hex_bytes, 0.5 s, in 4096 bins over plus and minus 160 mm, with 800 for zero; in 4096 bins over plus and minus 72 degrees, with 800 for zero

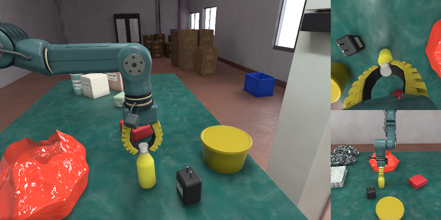R -66 310 427, 1 100 1, -98 1 -21, 25. Camera 426, -1 42 91, 100 3 0

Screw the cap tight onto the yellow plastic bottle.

80A80E82B8057F39A9E8D
